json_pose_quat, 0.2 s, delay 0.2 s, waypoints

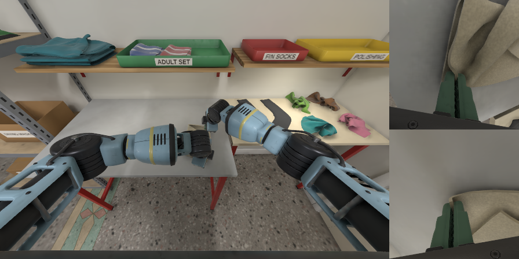R 720 -65 785, 43 17 -89, -90 -1 -44, 2. L 525 -41 782, 35 -13 -93, 87 -32 38, 3. Base. Head 0 46. Camera 200 0 1298, 70 0 -72, 0 -100 0
{"right": {"position": [0.720, -0.065, 0.785], "rotation": [0.215, -0.703, 0.670, -0.099], "gripper": 0.002}, "left": {"position": [0.525, -0.041, 0.782], "rotation": [0.157, 0.804, 0.564, 0.109], "gripper": 0.003}, "base": [0.000, 0.000, 0.000], "head": [0.002, 0.799]}

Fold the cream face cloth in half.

{"right": {"position": [0.719, -0.066, 0.786], "gripper": 0.023}, "left": {"position": [0.525, -0.041, 0.784], "rotation": [0.153, 0.804, 0.564, 0.110], "gripper": 0.026}, "base": [0.001, 0.000, 0.000], "head": [0.002, 0.813]}
